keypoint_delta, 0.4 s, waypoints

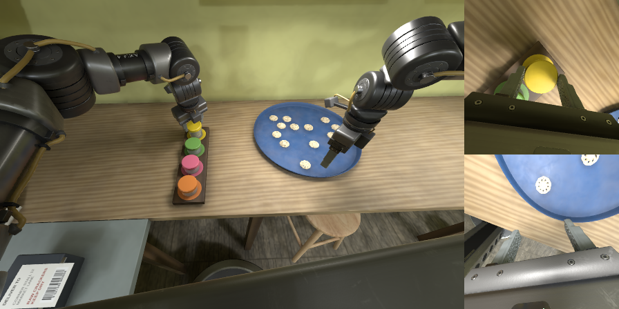R 297 405 318, 0 100 0, 75 0 66, 78. L -152 461 518, -10 94 32, 78 -12 61, 58. Base. Head -9 52. Camera 542, 0 78 62, 100 0 0

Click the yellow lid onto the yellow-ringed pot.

R500500500 L500502500496501496505500503 B500500500
